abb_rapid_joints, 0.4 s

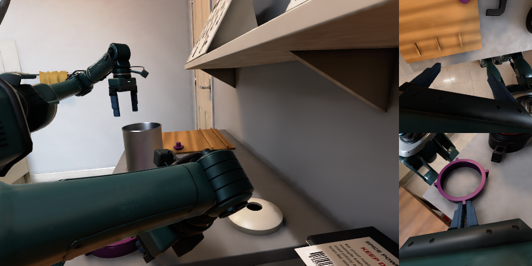R joints 88 50 -98 81 -46 92 -106, 425 -210 17, -49 50 -71, 72 70 0, 7. L joints 122 79 -94 121 -70 110 -159, 328 343 167, 0 0 -100, -42 -91 0, 110. Torso joints 270. Base. Camera 470 -549 286, 14 96 -25, 99 -16 -4
T_ROB_R: MoveAbsJ [88.3,49.8,-98.4,81.5,-46.2,91.7,-105.6], vmax, fine, tool0;
T_ROB_R: g_MoveTo 7.0;
T_ROB_L: MoveAbsJ [122.0,78.9,-94.0,121.0,-69.9,109.8,-159.5], vmax, fine, tool0;
T_ROB_L: g_MoveTo 110.0;
Set_torso [270.4];
Set_base [0.0,0.0,0.0];

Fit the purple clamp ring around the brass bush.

T_ROB_R: MoveAbsJ [92.5,54.0,-98.0,85.6,-42.1,90.4,-99.6], vmax, fine, tool0;
T_ROB_R: g_MoveTo 0.0;
